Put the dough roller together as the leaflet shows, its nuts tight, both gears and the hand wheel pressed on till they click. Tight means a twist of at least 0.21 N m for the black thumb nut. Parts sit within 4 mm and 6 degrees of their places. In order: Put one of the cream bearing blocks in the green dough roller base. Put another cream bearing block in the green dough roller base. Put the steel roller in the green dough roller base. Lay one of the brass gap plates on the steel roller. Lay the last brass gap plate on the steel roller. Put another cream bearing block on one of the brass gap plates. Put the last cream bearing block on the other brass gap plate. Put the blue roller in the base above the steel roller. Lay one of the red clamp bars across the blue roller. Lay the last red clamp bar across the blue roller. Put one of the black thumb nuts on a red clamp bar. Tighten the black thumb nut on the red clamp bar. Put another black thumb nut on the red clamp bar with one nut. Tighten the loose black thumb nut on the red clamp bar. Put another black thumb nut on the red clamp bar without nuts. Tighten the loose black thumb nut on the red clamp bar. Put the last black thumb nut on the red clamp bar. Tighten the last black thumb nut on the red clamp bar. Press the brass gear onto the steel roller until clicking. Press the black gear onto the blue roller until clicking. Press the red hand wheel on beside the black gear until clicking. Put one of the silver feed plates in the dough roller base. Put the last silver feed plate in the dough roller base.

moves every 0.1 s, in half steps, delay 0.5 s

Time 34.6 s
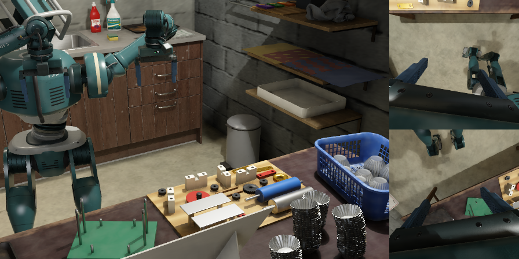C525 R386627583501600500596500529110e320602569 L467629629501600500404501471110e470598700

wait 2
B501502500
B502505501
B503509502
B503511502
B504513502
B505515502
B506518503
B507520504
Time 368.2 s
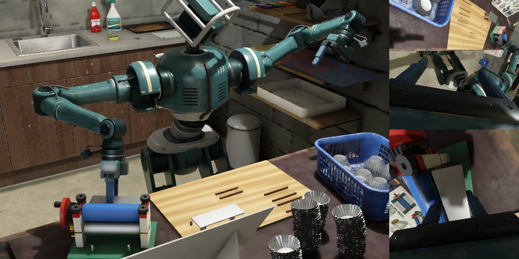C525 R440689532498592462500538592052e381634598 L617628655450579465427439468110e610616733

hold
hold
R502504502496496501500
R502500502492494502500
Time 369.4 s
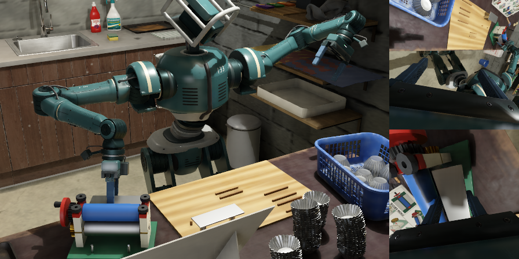C525 R440689532498592460498540592052e381634598 L617628655450579465427439467110e610616733

R498506500
R500508498502500500500
R500510498504500499500
R502510498504500499500
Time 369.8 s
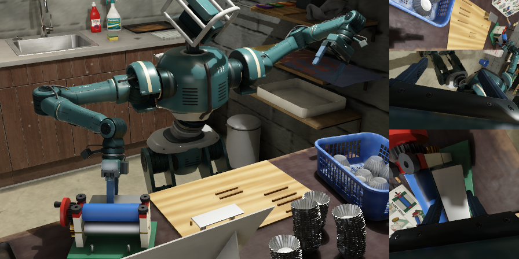C525 R440688532498592460498540592052e381634598 L617628655450579465427439468110e610616733

hold
R502502498502500500500
hold
hold
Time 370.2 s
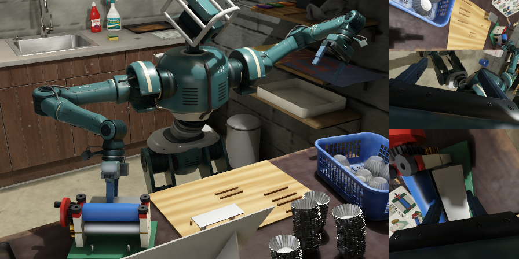C525 R440690532498592461499539592052e381634598 L617628655450579465427439468110e610616733

R502506498500500498500
R501514496504502499500
R501518496506502499500
R499518496504500499500
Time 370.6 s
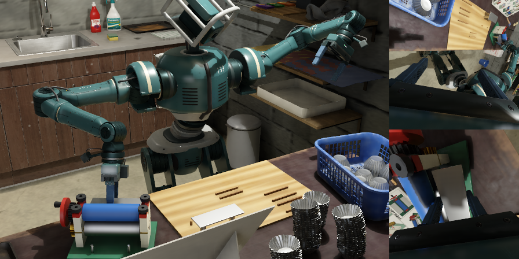C525 R440691532498593463499537593052e382635597 L617628655450579465427439468110e610616733

R499514496502500500500
R501510496
R502506498
hold
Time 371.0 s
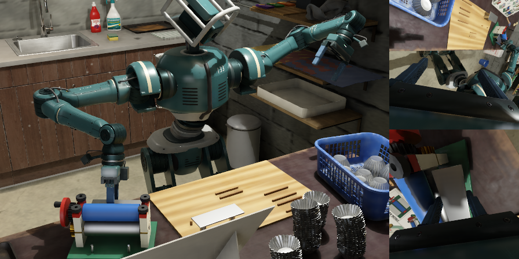C525 R440694531498594466500534594052e383636595 L617628655450579465427439468110e610616733

hold
R500502498500500500514
R500502498500500500504
hold
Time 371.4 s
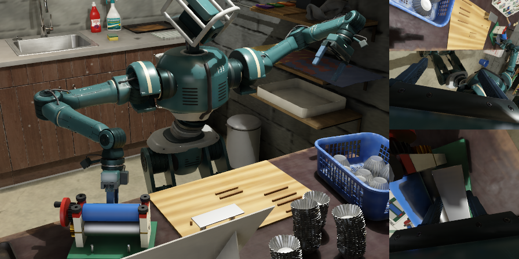C525 R440696531498595468499532595052e383636595 L617627655450579465427439468110e610616733

R502500498
hold
hold
R499488504
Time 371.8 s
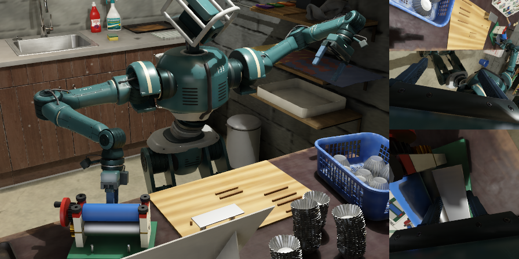C525 R440696531498595468499532595057e383636595 L617628655450579465427439468110e610616733

R500466512
R500446518
R502438518
R515432513500498500500
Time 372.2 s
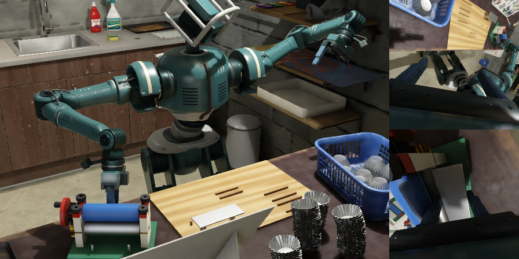C525 R440696531498594467499533595056e383636595 L617628655450579465427439468110e610616733

R538424507502494500500
R570438502502488502500
R600468500504482501500e557528417
R618496501504478501500e572528412
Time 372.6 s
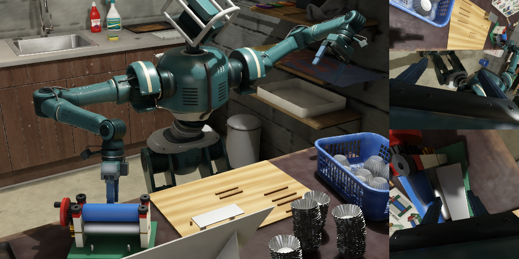C525 R440686534498594467499533594056e382634597 L617628655450579465427439468110e610616733

R625508501502476500500e583528416
R625516501502474500500e587528425
R623518502502474500500e589526435
R621522502502474500500e594520442
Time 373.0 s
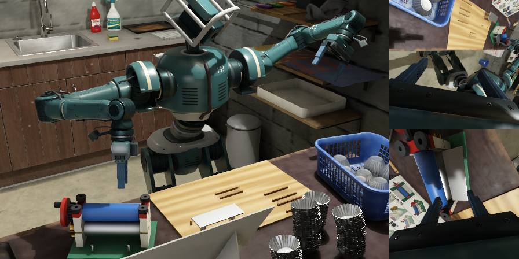C525 R451674535500595468494532595056e386637590 L617628655450579465427439468110e610616733

R621526502502474500500
R623524502502476498500
R621526502502476498500
R608532501500480498500
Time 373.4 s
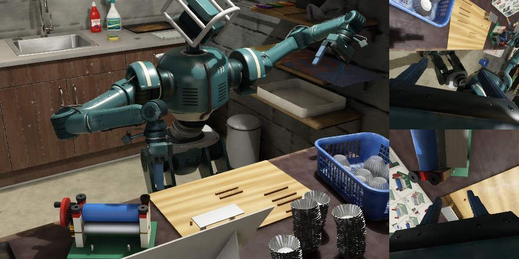C525 R477676535505595471476530593056e403643572 L617627655450579465427439467110e610616733

R588536501500486500500
R559528500500492498500
R527514501
hold
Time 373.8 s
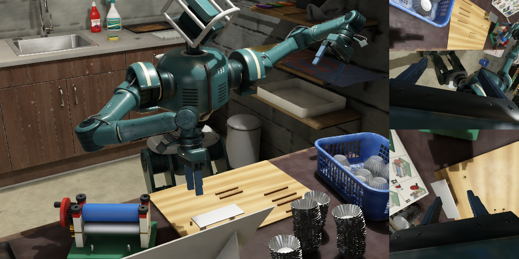C525 R503681535511596474460528587056e424647561 L617627655450579465427439467110e610616733

hold
R498500498500500500500
B501498500
B504491500
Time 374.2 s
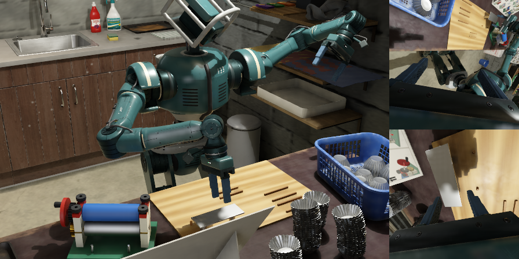C525 R520688536513596475452528583056e441651558 L617628655450579465427439467110e610616733

B507483500
B509478500
B508480500
B505487500
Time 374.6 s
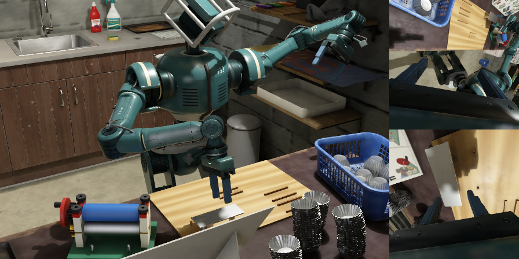C525 R520688535513596475452528583056e440651558 L617628655450579465428439468110e610616732

hold
hold
R502498502
hold
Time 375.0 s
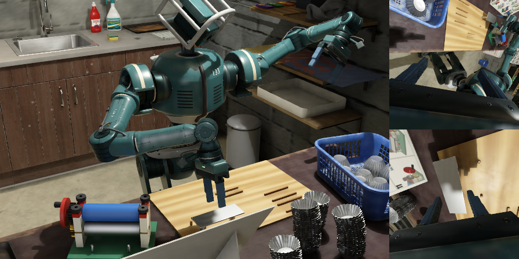C525 R514688529514596475452528583056e434651551 L611627648450579465427439467110e604616726

hold
hold
hold
R500500500500500500508
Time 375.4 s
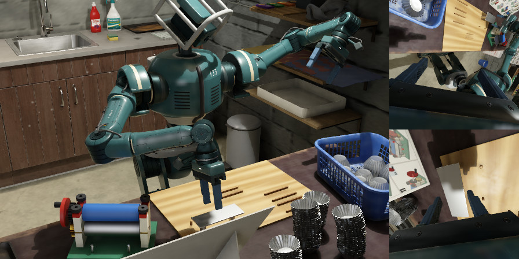C525 R513688528514596475452528583056e433651550 L611628648450579465427439468110e603616725

hold
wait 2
R502510498
R506538491
R507556486
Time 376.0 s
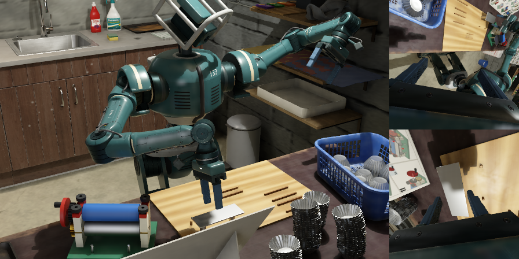C525 R513688528514596475452528583056e434651551 L611628648450579465427439468110e603616725

R505550487
R504530491
R502514498
R500504500
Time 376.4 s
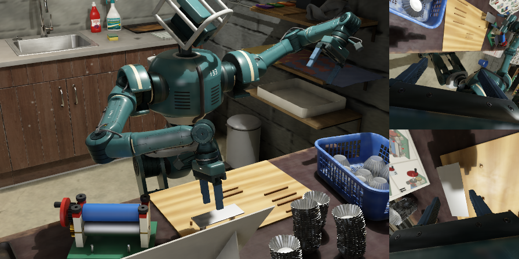C525 R513688528514596475452528583064e434651551 L611628648450579465427439468110e603616725

hold
hold
R500498500500500500460
R500498500500500500460
